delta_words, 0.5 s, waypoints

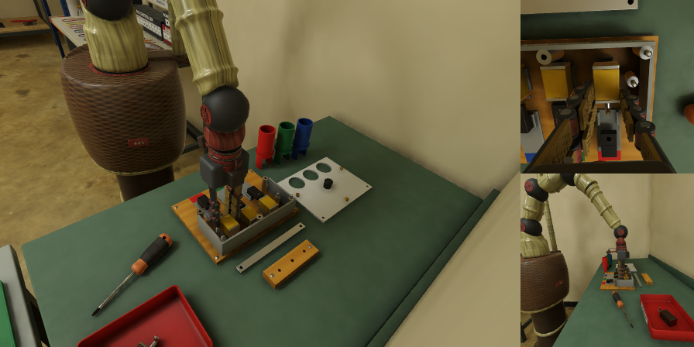R -41 522 458, 0 100 1, -75 0 -66, 29. Base. Camera 581, 6 64 76, 100 -9 0

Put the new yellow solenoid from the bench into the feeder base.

R down 13 tipaway 0 close 9 B500500500
